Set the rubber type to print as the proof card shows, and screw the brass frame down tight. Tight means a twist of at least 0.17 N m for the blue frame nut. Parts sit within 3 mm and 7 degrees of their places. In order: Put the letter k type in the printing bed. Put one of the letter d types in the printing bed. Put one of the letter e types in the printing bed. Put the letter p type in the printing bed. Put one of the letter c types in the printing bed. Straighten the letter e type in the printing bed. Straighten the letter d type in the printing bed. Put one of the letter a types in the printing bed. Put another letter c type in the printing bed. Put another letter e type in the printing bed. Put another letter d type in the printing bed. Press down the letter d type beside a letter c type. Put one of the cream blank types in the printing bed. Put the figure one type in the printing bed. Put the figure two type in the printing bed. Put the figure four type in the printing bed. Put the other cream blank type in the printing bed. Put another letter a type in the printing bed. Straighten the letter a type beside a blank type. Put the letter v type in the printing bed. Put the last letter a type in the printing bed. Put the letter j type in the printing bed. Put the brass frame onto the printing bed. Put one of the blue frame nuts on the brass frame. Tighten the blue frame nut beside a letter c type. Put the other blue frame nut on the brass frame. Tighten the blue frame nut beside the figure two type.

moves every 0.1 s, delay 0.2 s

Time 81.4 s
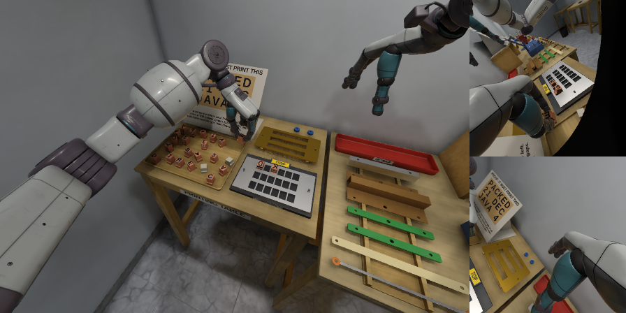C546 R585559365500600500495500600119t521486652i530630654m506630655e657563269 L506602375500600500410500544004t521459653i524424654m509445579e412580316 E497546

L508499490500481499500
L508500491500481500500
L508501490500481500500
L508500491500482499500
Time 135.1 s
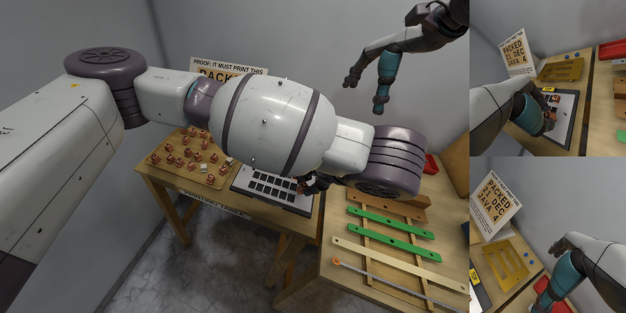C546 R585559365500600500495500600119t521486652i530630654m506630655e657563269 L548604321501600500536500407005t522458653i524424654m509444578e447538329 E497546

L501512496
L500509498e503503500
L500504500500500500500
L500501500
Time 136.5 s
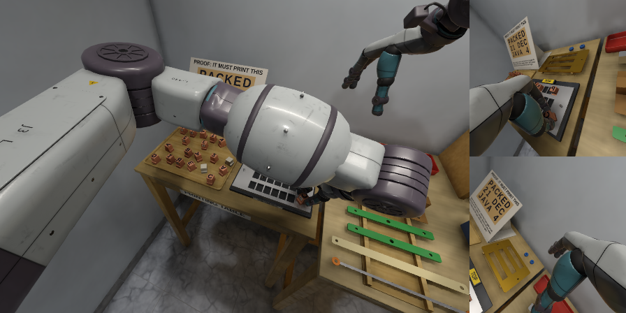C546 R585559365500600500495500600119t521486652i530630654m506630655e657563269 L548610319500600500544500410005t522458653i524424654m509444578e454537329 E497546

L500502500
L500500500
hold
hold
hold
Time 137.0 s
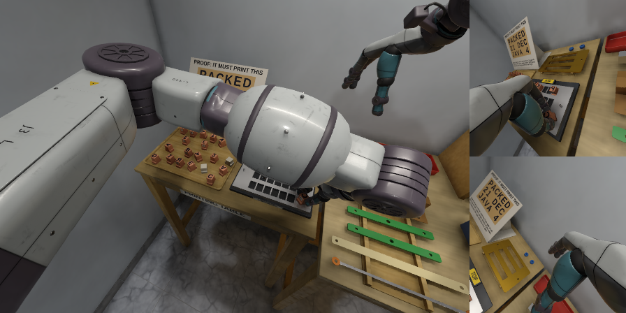C546 R585559365500600500495500600119t521486652i530630654m506630655e657563269 L548611319500600500544500410004t522458653i524423654m509444578e454537329 E497546

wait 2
Lt501493498i501507499
Lt500499500i500501500
Lt500501500i500500499
Li500500499
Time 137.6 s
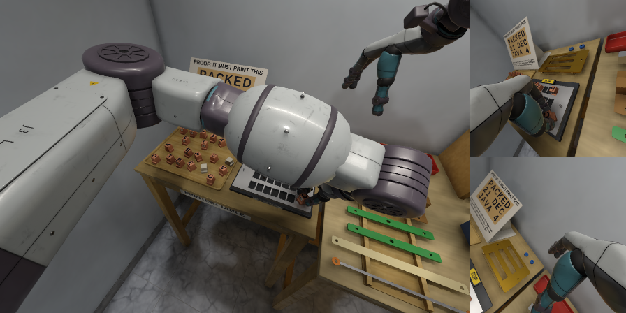C546 R585559365500600500495500600119t521486652i530630654m506630655e657563269 L548610319500600500544500410005t522458653i524423654m509444578e454537329 E497546

Lt500501500i500499500
Li500499500
Lt500504500i499496500
Lt500510499i499492500m500501506
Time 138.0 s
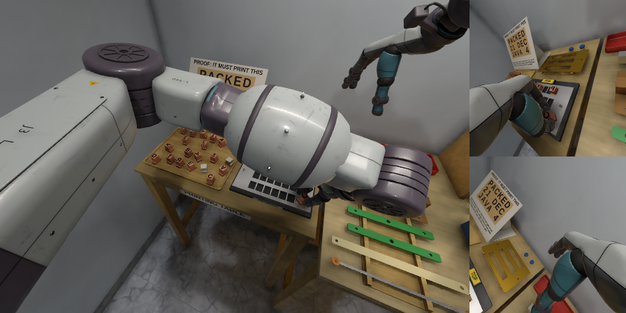C546 R585559365500600500495500600119t521486652i530630654m506630655e657563269 L548611319500600500544500410007t521460654i523422654m509444578e454537329 E497546

Lt500508500m500502509
Li499497501m500502509
Lt500501500m499500507
Li500502500m499500503
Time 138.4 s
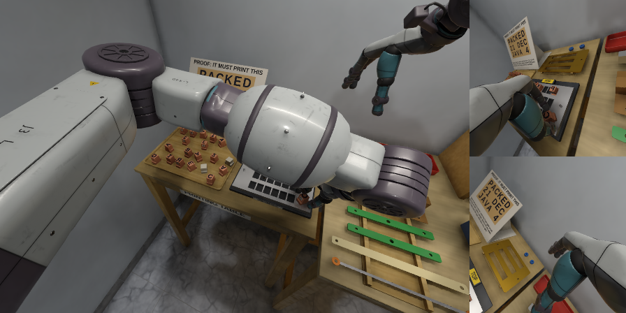C546 R585559365500600500495500600119t521486652i530630654m506630655e657563269 L548611319500600500544500410018t521468653i523414654m509445584e454537329 E497546

Lm500500503
Li500501500m500500503
hold
L500499500
L500498500
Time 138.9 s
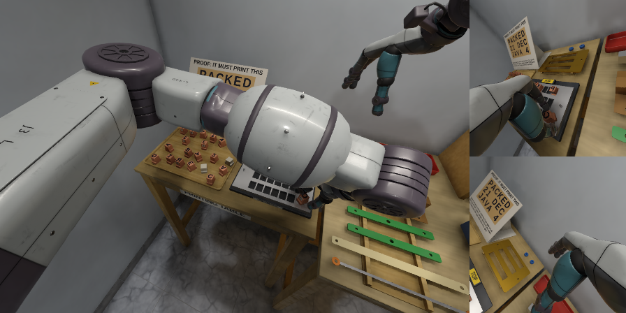C546 R585559365500600500495500600119t521486652i530630654m506630655e657563269 L548611319500600500544500410018t521469653i522415655m509446592e454537329 E497546

L500494500
L500489500e499489500
L500486500500502500500e498479500
L500487500500507500500
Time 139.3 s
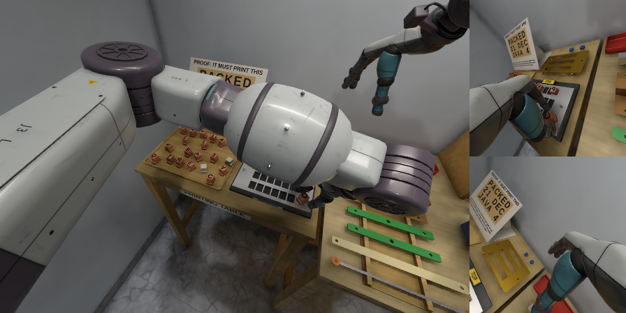C546 R585559365500600500495500600119t521486652i530630654m506630655e657563269 L548609318500600500544500410018t521469653i522415655m508446593e454536329 E497546

L500491500500511500500
L500495501500515500500
L499498501500518500500e484490499
L499499501500519499500
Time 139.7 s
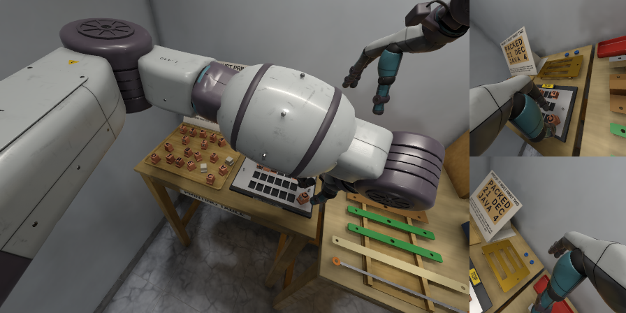C546 R585558365500600500495500600119t521486652i530630654m506630655e657563269 L549603318500600500533500406018t521469653i522415655m508446593e452529329 E497546

L499500500500519499500
L499501500500519499500e478494499
L500500500500519499500
L499499500500519500500
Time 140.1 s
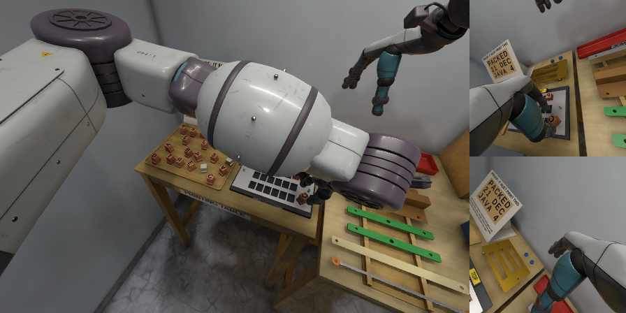C546 R585559365500600500495500600119t521486652i530630654m506630655e657563269 L548604319500600500506500400018t521469653i522415655m508446593e445526329 E497546

L499499501500519500500
L499500500499519499500e476496497
L500500500499519499500
L500499501500519499500
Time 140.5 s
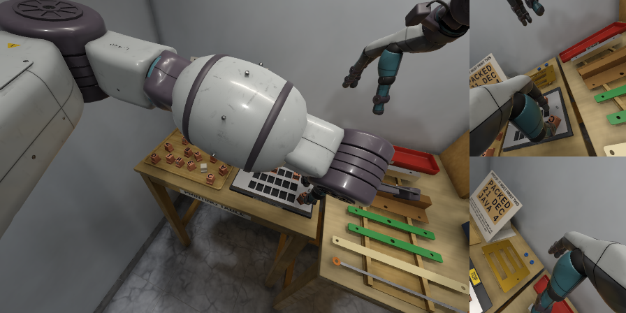C546 R585558365500600500495500600119t521486652i530630654m506630655e657563269 L548603319499600500478500403018t521469653i522415655m508446593e436523328 E497546

L500500501500519499500
L500500501499519499500e477498496
L500500501499519499500
L499500501499519499500
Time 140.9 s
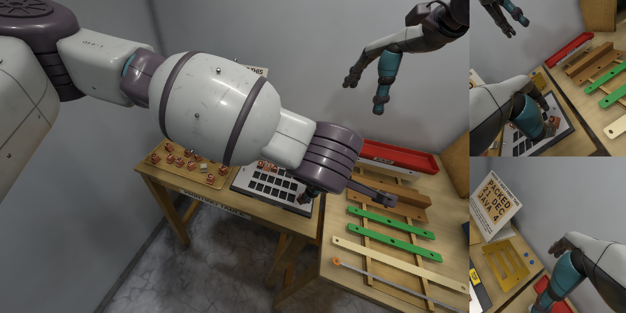C546 R585558365500600500495500600119t521486652i530630654m506630655e657563269 L548603319499600501451500413018t521469653i522415655m508446593e427522326 E497546

L499500500499519499500e481498495
L500500501500518500500
L500500501500518500500
L500501501499519499500
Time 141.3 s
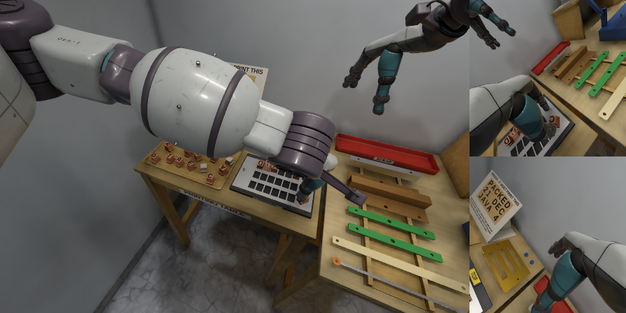C546 R585559365500600500495500600119t521486652i530630654m506630655e657563269 L548603319500600500429500430018t521469653i522415655m508446593e420521325 E497546

L500503501499517499500e489496497
Re500499500 L500506501499514499500
L500510500499509500500
L500513501500504500500
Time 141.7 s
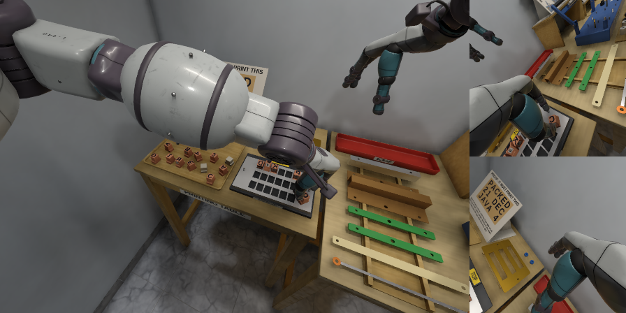C546 R585558365500600500495500600119t521486652i530630654m506630655e657563269 L548604319500600500413500450018t521469653i522415655m508446593e415519323 E497546

L499516500
L500510501
L500504500
hold
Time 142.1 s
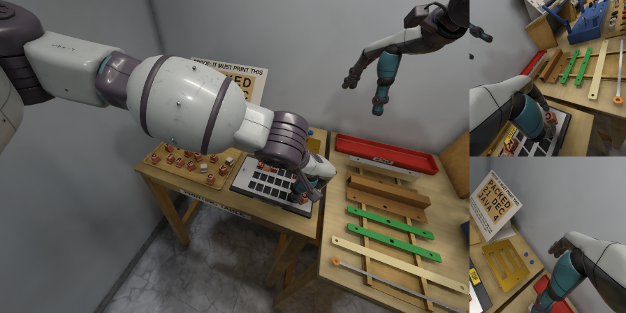C546 R585559365500600500495500600119t521486652i530630654m506630655e657563269 L548610319500600500410500456018t521469653i522415655m508446593e415522324 E497546

hold
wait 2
Lt500497500i500505500
Lt500495500i501506500
Li501507500
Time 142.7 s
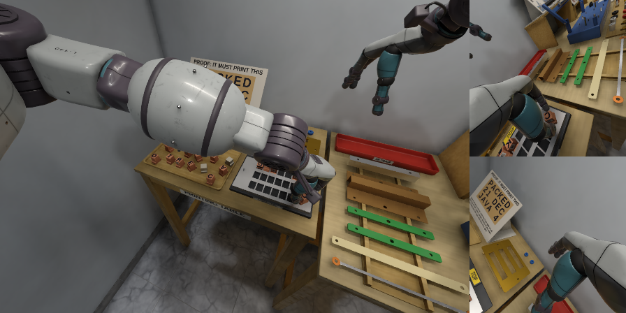C546 R585559365500600500495500600119t521486652i530630654m506630655e657563269 L548610319500600500410500455018t521469653i522415655m508446593e415523324 E497546

Lt500496500i501507500
Lt500496500i501506500
Lt500496500i501506500
Lt500500499i500502499
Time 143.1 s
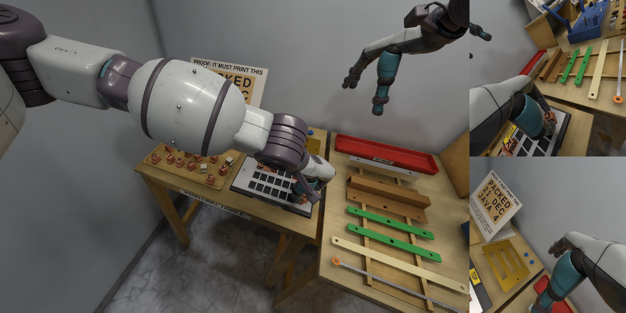C546 R585559365500600500495500600119t521486652i530630654m506630655e657563269 L548610319500600500411500455010t521464653i524423655m508446593e415523324 E497546

Lt501495499i501507498m500500499
Lt501490497i502511496m500501496
Lt501485496i502514495
Lm500500496
